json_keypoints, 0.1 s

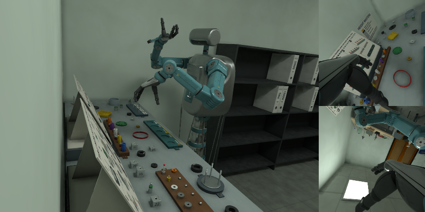R 368 163 662, 17 52 84, -57 75 -35, 96, tips 15 -12 123, 24 105 124, 6 106 125. L 490 399 232, 0 0 -100, -92 39 0, 96, tips 15 12 123, 23 -106 124, 6 -106 125. Base. Camera 652 1504 514, -20 -94 -26, -98 18 10
{"right": {"points": [346.7, 100.5, 561.2, 400.5, 119.6, 681.6, 334.6, 206.2, 641.5], "thumb": [15.1, -12.1, 123.1], "index": [24.1, 105.5, 124.3], "middle": [6.0, 106.1, 125.3]}, "left": {"points": [490.3, 398.8, 352.5, 436.9, 421.1, 232.4, 543.8, 376.0, 232.5], "thumb": [15.1, 12.0, 123.1], "index": [23.4, -105.5, 124.3], "middle": [6.0, -106.2, 125.3]}, "base": [0.0, 0.0, 0.000]}

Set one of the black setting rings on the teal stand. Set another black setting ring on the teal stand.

{"right": {"points": [366.1, 78.5, 575.2, 483.8, 91.4, 636.4, 405.9, 174.4, 658.9], "thumb": [15.1, -12.0, 123.1], "index": [23.4, 105.5, 124.3]}, "left": {"points": [490.3, 398.7, 352.6, 436.9, 421.0, 232.6, 543.8, 375.9, 232.7]}}
